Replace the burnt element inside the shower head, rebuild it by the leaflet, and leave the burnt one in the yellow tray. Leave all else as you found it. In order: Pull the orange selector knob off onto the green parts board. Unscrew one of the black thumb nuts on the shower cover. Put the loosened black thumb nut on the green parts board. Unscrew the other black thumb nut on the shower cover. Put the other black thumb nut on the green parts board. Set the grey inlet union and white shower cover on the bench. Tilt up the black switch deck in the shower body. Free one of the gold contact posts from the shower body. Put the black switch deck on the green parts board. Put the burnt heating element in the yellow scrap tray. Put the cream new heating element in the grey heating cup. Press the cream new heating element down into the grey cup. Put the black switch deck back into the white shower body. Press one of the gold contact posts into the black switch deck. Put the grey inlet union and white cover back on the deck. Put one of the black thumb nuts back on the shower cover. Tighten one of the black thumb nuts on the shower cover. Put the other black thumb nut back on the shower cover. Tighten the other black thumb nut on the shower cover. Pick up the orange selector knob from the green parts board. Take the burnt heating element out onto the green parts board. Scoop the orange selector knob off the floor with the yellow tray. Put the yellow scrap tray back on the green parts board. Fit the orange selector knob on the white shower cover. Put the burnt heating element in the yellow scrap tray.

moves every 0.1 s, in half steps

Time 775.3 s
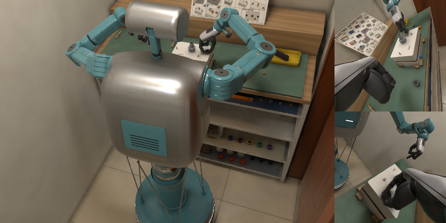C548 R526764585500600499401500515010t510529624i519564625m506544570e579725521 L450757602500600500413500451000t521456580i517452625m507457575e369733561

Ri497489497
Rt505500500i497501500
Rt503497500i499503500
Rt502495500i499505500
Rt498497499i502503499
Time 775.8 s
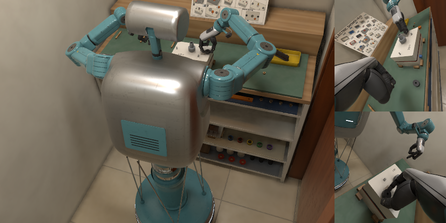C548 R526764585500600499401500516016t517525625i515568625m507544570e579725521 L451756602500600500413500451000t521456580i517452625m507457575e369733561

Rt491499500i508501500
Rt484504500i514496500
Rt484508500i515493500
Rt490509499i509492499
Rt500511499i501490498
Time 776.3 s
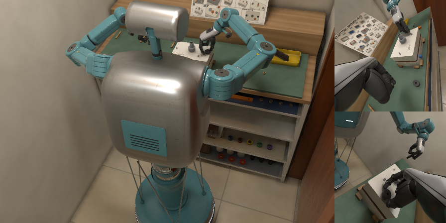C548 R526764585500600499401500516006t499531624i531562625m506544570e579725521 L451756602500600500413500451000t521456580i517452625m507457575e369733561

Rt507512499i494488498
Rt509512499i493488497
Rt510507500i494491498
Rt511506499i495492497
Rt511506499i494492497
